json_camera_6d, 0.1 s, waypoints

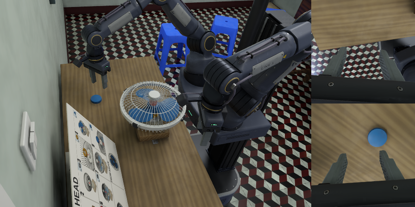R -245 -90 1143, -3 74 67, -82 -40 41, 55. L 141 91 794, -9 71 70, -2 -70 71, 55. Base. Camera 1678, 9 -71 -70
{"right": {"position": [-0.245, -0.090, 1.143], "rotation": [-0.573, 0.538, -0.618, -0.819, -0.401, 0.410], "gripper": 0.055}, "left": {"position": [0.141, 0.091, 0.794], "rotation": [-0.996, -0.045, -0.077, -0.023, -0.702, 0.711], "gripper": 0.055}, "base": [0.000, 0.000, 0.000]}

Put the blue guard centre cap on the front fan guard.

{"right": {"position": [-0.268, -0.070, 1.183], "rotation": [-0.564, 0.542, -0.623, -0.825, -0.386, 0.412], "gripper": 0.064}, "left": {"position": [0.142, 0.092, 0.794], "rotation": [-0.996, -0.056, -0.074, -0.014, -0.703, 0.711], "gripper": 0.055}, "base": [0.000, 0.000, 0.000]}
